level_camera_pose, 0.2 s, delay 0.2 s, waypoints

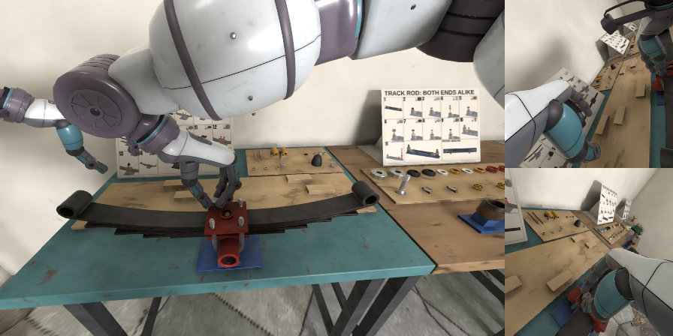R -83 270 325, 0 100 0, 91 0 42, 6, tips 20 42 153, 34 70 154, 9 68 154. L -335 225 427, 19 97 18, -69 26 -68, 57, tips 21 -19 153, 30 -97 155, 6 -96 155. Base. Head -4 31. Camera 395, 0 52 86, 100 0 0
R479567331500600500591500542006t500500500i500500500m500500500 L416556357519597518431526432057t500500500i500500500m500500500 B500500500 E500500

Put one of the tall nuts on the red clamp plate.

R479568331500600500591500542026t501491500i500510500m500514500 Li500499500
